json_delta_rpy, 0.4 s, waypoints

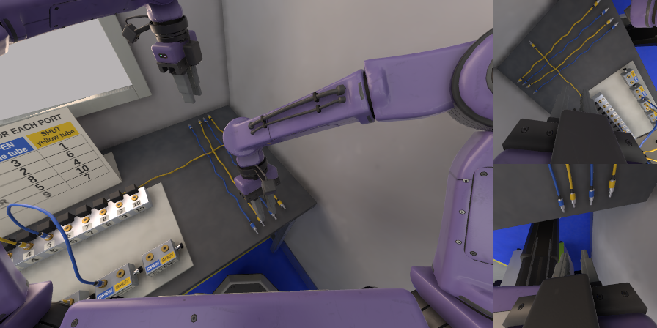R 308 -60 1028, -43 -25 -87, 51 -86 0, 24. L 542 121 1224, -2 -6 -100, -94 34 0, 25. Base. Camera 122 -3 1486, 60 -2 -80, -3 -100 0

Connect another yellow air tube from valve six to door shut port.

{"right": {"position": {"x": 75.0, "y": 25.0, "z": -94.9}, "rotation": {"roll": -7.7, "pitch": 12.6, "yaw": -2.1}}, "left": {"position": {"x": 54.8, "y": 9.4, "z": -83.1}, "rotation": {"roll": 17.0, "pitch": -6.0, "yaw": -17.7}}}
